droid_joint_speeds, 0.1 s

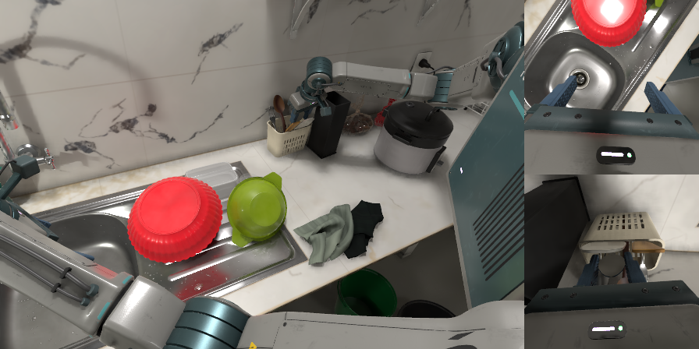R joints -7 59 106 -143 85 -126, 460 -589 948, 19 -31 -93, 65 75 -12, 39. L joints 52 -2 56 29 -112 87, 733 124 1031, -12 -46 -88, -97 26 0, 110. Torso joints 860. Camera 344 347 1523, 17 -72 -67, -95 -31 9

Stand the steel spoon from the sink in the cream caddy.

[0.01, -0.05, -0.06, -0.04, -0.03, -0.05, 0.68, 0.00, 0.00, 0.00, 0.00, 0.00, 0.00, 0.00, 0.000]
